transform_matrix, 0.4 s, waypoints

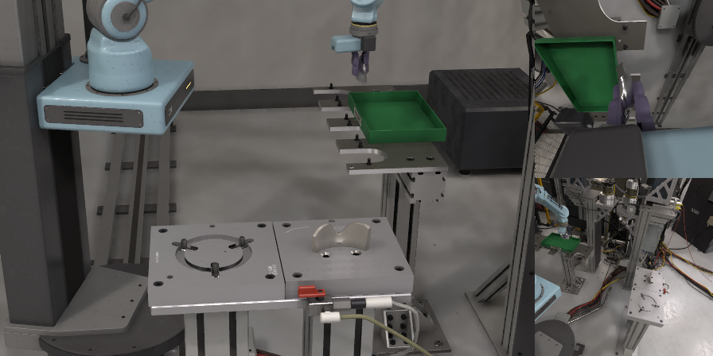R 603 222 849, 0 0 -100, -91 -42 0, 12. Base. Camera 672 -1875 1508, -13 90 -42, 99 14 0
matrix: 0.420 -0.907 0.002 0.603 -0.907 -0.420 -0.001 0.222 0.002 -0.002 -1.000 0.849; gripper: 0.012
base: 0.000 0.000 0.000

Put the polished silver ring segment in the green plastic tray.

matrix: 0.420 -0.907 0.002 0.603 -0.907 -0.420 0.002 0.222 -0.002 -0.002 -1.000 0.850; gripper: 0.000
base: 0.000 0.000 0.021
